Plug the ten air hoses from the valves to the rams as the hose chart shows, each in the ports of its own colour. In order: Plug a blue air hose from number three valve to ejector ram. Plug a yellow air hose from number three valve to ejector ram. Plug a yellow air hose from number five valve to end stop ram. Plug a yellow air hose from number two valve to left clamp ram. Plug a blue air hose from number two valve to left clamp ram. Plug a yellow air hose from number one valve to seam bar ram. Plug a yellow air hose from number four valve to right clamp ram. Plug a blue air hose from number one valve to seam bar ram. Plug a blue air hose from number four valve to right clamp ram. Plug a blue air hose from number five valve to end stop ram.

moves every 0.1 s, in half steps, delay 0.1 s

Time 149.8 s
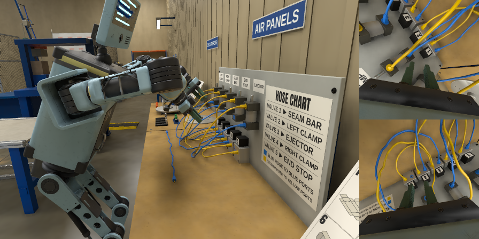C515 R517565501564575516504476597025e490507419 L534556578567574498446551567025e442501631

R405498484494538504500 L448504502509472514500e510490488
R415508477494540504500 L438506500511472514500e509482486
R429514469494540506500e504482558 L428508497512472512500e507476484
R445520462494538506500e494464546 L418512499512472512500
R458524456494538506500e488458540 L410516501510472512500
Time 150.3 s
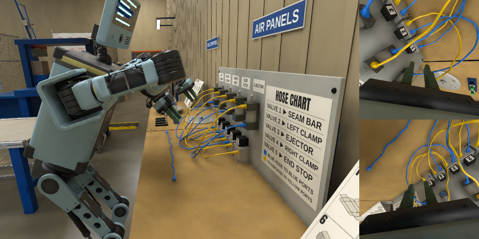C515 R495566494562578490538481590025e491501433 L517557578556580522425538554025e443496628

R466528451494540506500e493472528 L406524500509472514500e510502492
R474530447494540506500e493480520 L406528502509472514500e516516493
R482536443494538506500e498496506 L412538509511472514500
R486536441494538506500 L421544517512472512500
R486536439494538506500 L431556525509472514500
